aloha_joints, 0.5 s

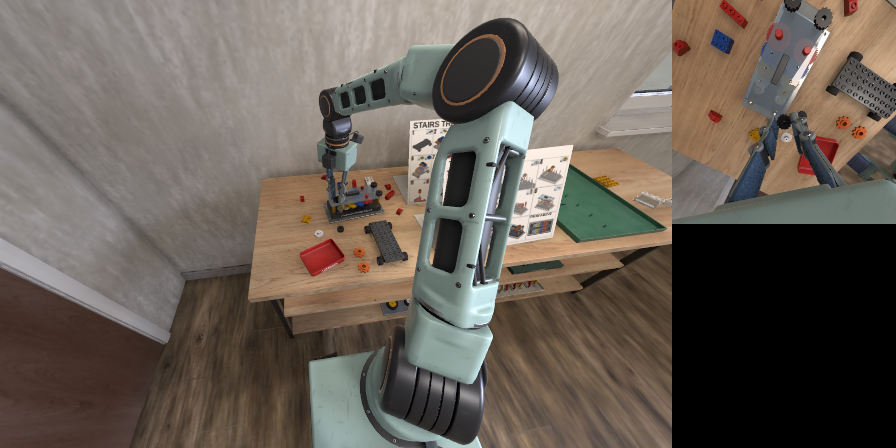R joints 26 36 45 90 -27 65 -114, 555 43 125, 0 0 -100, -65 -76 0, 23. Torso joints 230. Base. Head -8 48. Camera -2 124 604, 66 -9 -74, -14 -99 0
[0.462, 0.623, 0.788, 1.578, -0.476, 1.138, -1.994, 0.17, 0.230, 0.000, 0.000, 0.000, -0.138, 0.836]

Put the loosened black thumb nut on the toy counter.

[0.494, 0.490, 0.737, 1.761, -0.378, 1.038, -1.694, 0.08, 0.230, 0.000, 0.000, 0.000, -0.136, 0.834]
